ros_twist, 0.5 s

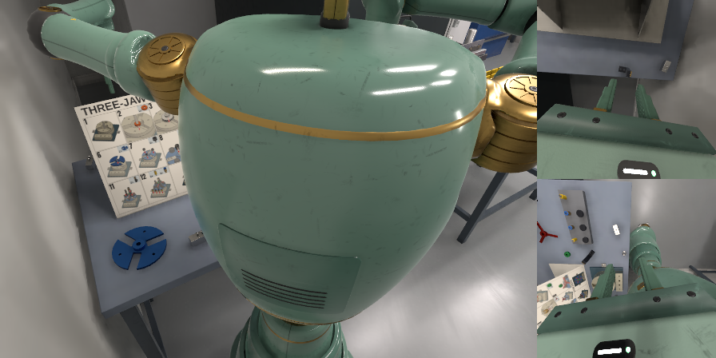R 312 -56 322, 0 -1 -100, -48 -88 1, 43. L 342 647 222, -15 -12 -98, -62 78 0, 34. Base. Camera -406 -54 685, 71 23 -67, 30 -95 0

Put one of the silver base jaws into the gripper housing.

right_twist: {linear: {x: 0.000, y: 0.000, z: 0.000}, angular: {x: 0.00, y: 0.00, z: 0.00}}
right_gripper: {position: 0.043}
left_twist: {linear: {x: -0.031, y: 0.025, z: -0.027}, angular: {x: 0.00, y: 0.00, z: -0.03}}
left_gripper: {position: 0.034}
cmd_vel: {linear: {x: 0.000, y: 0.000}, angular: {z: 0.000}}
